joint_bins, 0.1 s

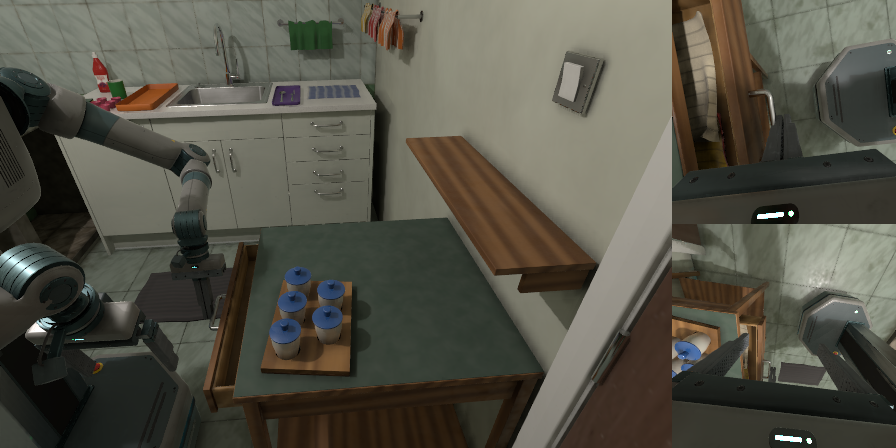R joints 52 68 -57 130 -94 84 -33, 438 -294 906, 0 26 -97, -100 0 0, 128. L joints 48 29 -85 111 51 -73 -9, 454 26 688, 4 -26 -97, -100 0 -4, 1. Torso joints 710. Base. Camera 768 -708 1437, 5 84 -54, 100 -7 -2

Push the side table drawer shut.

128 128 128 128 128 128 128 255 130 127 129 122 132 130 123 12 128 128 128 128
